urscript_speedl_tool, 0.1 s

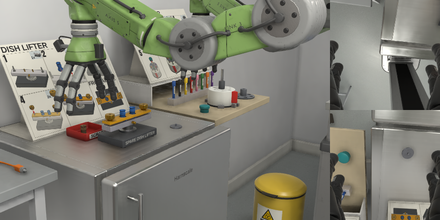R 113 249 1366, 0 100 0, -52 0 -85, 126, tips 18 -74 147, 18 74 147, -18 74 147, -18 -74 147. L -179 247 971, 0 100 0, 53 0 85, 126, tips 18 75 147, 18 -74 147, -18 -74 146, -18 74 146. Base. Camera 422, 0 27 96, 100 -1 0

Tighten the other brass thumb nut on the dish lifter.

halt
